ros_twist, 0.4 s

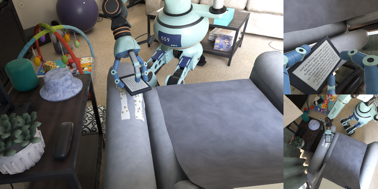R 608 146 633, 37 53 -77, 93 -18 33, 73, tips 0 -54 146, 26 15 144, -42 26 147. Camera 1088 493 1025, -66 -44 -61, -54 84 -3

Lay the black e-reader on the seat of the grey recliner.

twist: {linear: {x: -0.149, y: 0.176, z: -0.041}, angular: {x: 0.00, y: 0.00, z: 0.21}}
gripper: {position: 0.058}
thumb: {thumb_x: 0.000, thumb_y: 0.000, thumb_z: 0.000}
index: {index_x: 0.000, index_y: 0.000, index_z: 0.000}
middle: {middle_x: 0.000, middle_y: 0.000, middle_z: 0.000}
